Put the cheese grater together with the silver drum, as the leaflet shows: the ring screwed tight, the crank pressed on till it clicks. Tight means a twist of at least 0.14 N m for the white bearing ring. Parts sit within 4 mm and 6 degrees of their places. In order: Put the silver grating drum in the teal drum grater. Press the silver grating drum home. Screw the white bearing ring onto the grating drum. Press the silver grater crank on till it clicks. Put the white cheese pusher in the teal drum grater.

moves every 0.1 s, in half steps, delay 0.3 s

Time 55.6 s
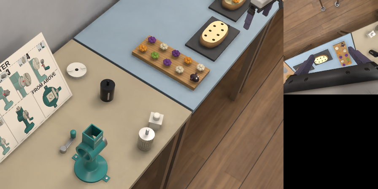C550 R638783583499600500428499430110e719763575

hold
B501501501
B502505502
B505511504
B507517506
B510522509
B511527511
B513532513
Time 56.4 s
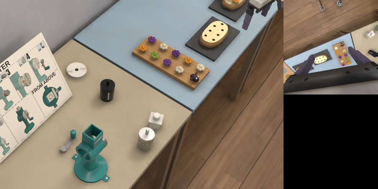C550 R636783582499600500429499430110e717763574

B515536514
B517539516
B518541517
B518543518
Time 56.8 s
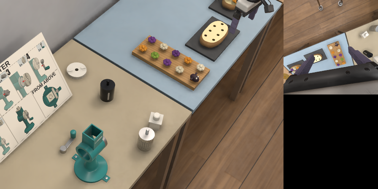C550 R621783575499600500431499428110e702763569

B519545518
B519546518
B519546518
B519545518
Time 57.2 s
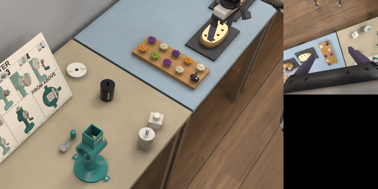C550 R599783562499600500434499425110e680763561

B518544518
B517542517
B516539516
B515535514
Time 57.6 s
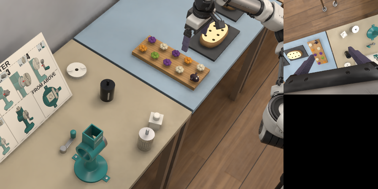C550 R575783548499600500438499421110e656763550

B514531513
B512526511
B509522509
B507516506
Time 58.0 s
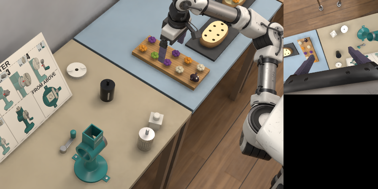C550 R554783533499600500442499419110e635763540

B504511504
hold
hold
hold
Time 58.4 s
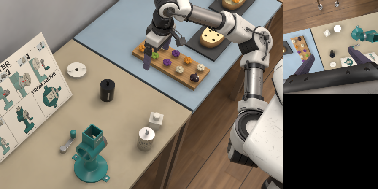C550 R542783525499600500444499417110e624763533

R501516494500502500495e511490494
R499534484500504500485e522484489
R500556471500508500500e524496495
R503570463500510500478e519514502
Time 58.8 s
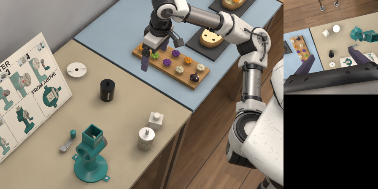C550 R542783524499600500444499417110e622763533

R502582459500510500500e516526507
R502584459500510500490
R500582459498510500500
R500578459498510500495
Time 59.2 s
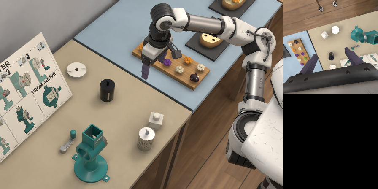C550 R542793519499600500440500420085e626763532

R500564467500508500500
R500546478500506500500
R500524490
hold
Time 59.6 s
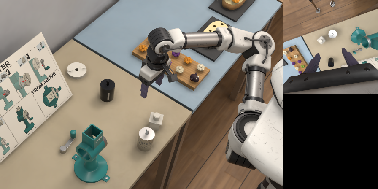C550 R542810511500600500435499424070e627769534

hold
R500500500
hold
hold
